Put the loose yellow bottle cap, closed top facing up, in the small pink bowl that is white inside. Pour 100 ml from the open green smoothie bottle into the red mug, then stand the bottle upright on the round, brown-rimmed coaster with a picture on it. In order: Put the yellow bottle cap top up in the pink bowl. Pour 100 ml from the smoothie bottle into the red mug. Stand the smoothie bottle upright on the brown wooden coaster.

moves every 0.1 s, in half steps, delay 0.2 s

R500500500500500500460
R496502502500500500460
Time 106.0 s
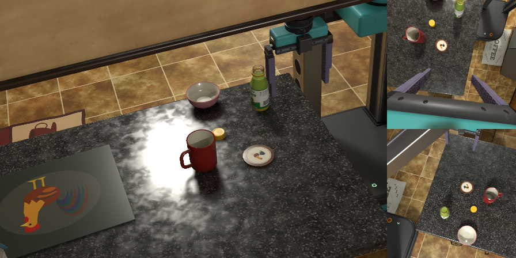C540 R543746576500600500597500526128e554685597

R491506506500498500460
R482510515500496500500
R471518524500494500500
R458526535500492500460
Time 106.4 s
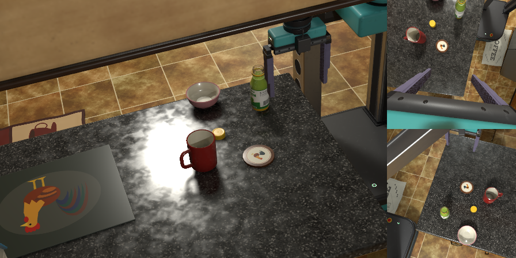C540 R541747578500600500596500527113e552686598

R446532547500490500472
R440534552500488500500
R437538553500486500500
R438542551500486500500
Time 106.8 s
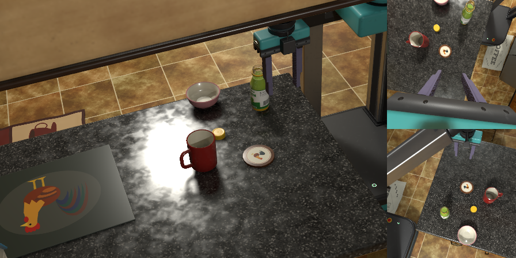C540 R530753587500600500594500534064e543691607

R438544549502486501500
R438544549502486501500
R439546550500486500500
R439550550499484502500
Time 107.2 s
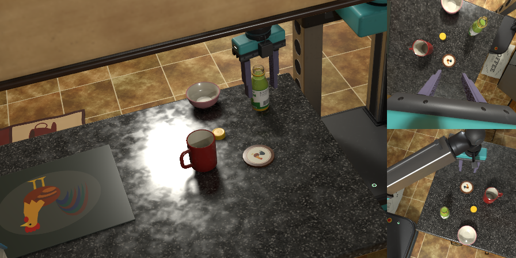C540 R517762598501600500590499544064e532700616

R440552548499484502500
R443556547502484501500
R445558544502482501500
R447562540500480500500
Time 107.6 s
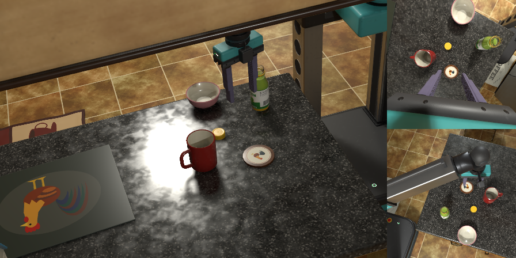C540 R505773608501600500584500554064e521710626

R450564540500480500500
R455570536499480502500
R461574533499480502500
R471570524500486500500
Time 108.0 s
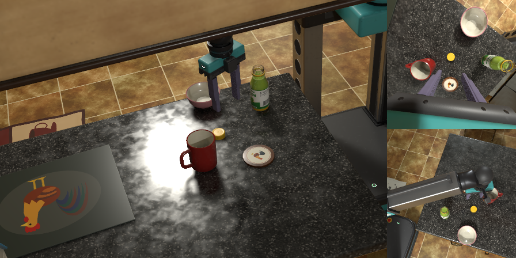C540 R494787617501600500575500566064e512722633

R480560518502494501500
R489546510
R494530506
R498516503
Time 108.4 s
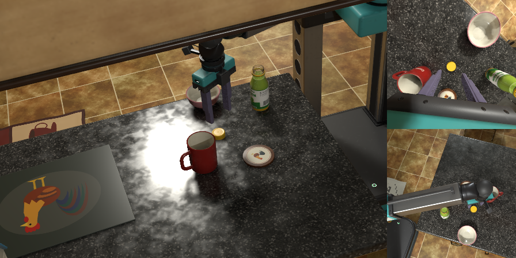C540 R489800621500600500570500571064e508733637

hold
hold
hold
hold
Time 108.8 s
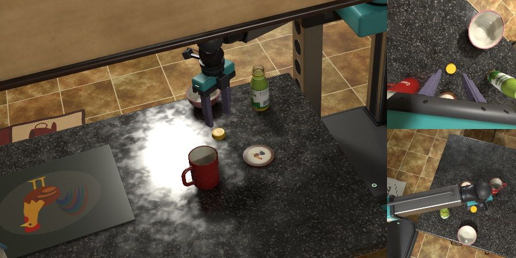C540 R489802621500600500571500571064e508735637

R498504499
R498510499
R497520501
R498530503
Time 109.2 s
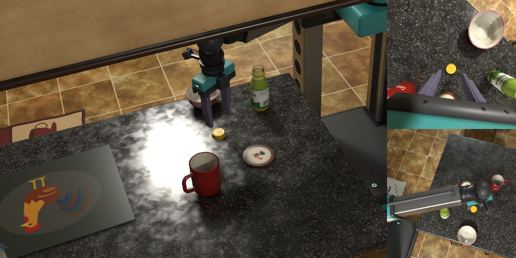C540 R489803621500600500571500571064e508736637

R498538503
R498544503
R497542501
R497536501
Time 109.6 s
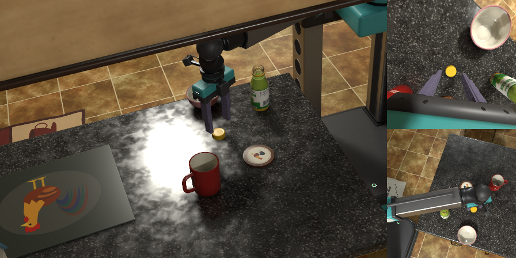C540 R488811622500600500571500571064e507742638

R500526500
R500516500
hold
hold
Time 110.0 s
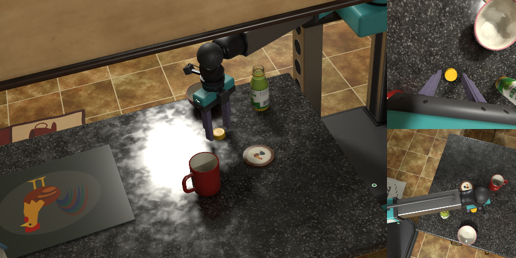C540 R488817622500600500571500571064e507748638

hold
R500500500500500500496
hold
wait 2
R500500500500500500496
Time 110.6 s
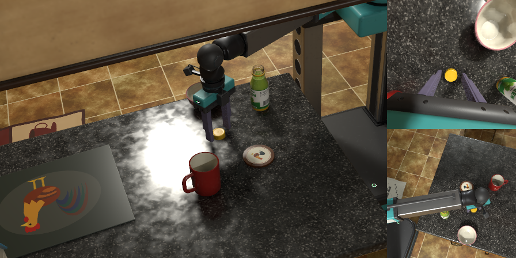C540 R488817622500600500571500571060e507748638

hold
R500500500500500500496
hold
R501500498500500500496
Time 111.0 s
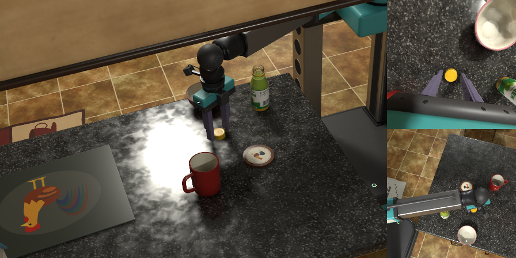C540 R488817622500600500571500571052e507748638

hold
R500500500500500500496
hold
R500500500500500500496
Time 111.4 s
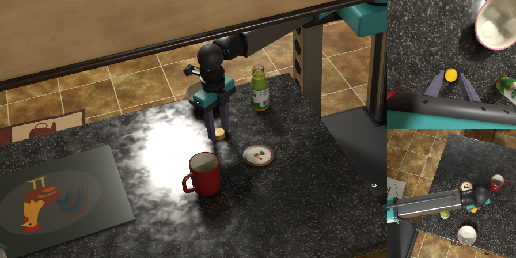C540 R488817622500600500571500571044e507748638

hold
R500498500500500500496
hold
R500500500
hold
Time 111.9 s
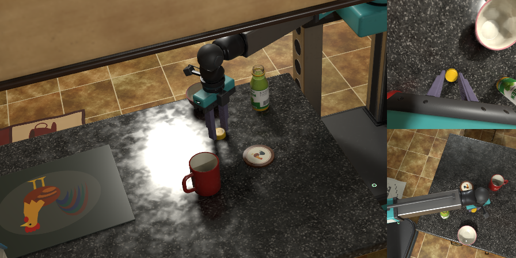C540 R488817622500600500571500571040e507748638

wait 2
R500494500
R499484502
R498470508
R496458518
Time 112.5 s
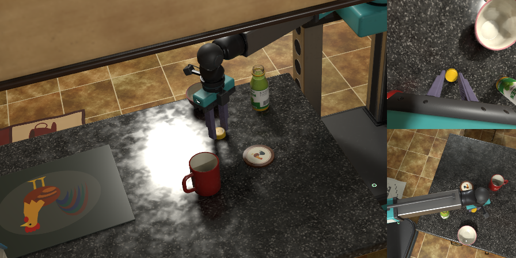C540 R488816622500600500571500571040e507747638

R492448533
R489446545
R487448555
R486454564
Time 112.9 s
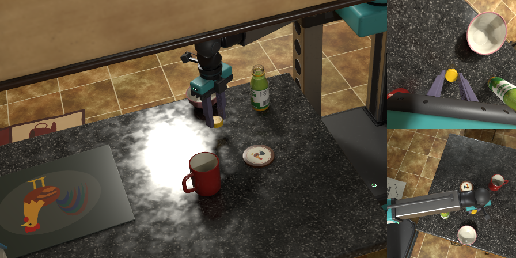C540 R486806628500600500571500571040e506738644

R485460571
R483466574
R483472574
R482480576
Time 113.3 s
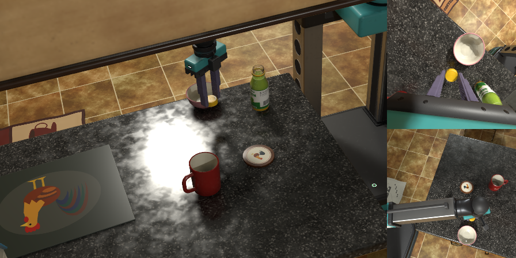C540 R483797643500600500571500571040e504730657

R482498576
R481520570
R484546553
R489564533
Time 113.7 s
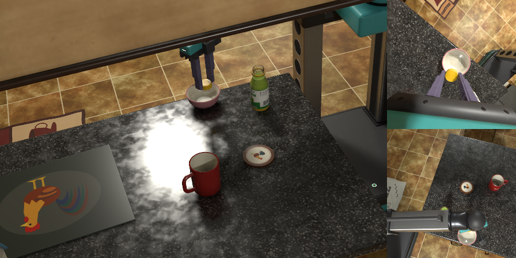C540 R479796658500600500571500571040e501730671

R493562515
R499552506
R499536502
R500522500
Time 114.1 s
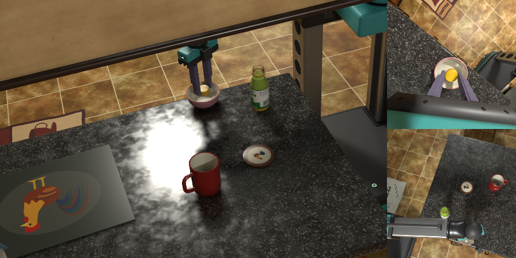C540 R478809663500600500571500571040e500741675

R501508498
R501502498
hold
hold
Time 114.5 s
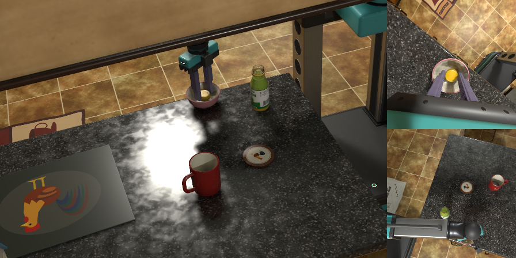C540 R478812663500600500571500571040e500743675

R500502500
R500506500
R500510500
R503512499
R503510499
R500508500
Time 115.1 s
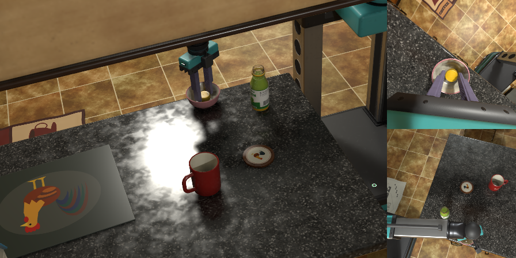C540 R478813663500600500571500571040e500745675

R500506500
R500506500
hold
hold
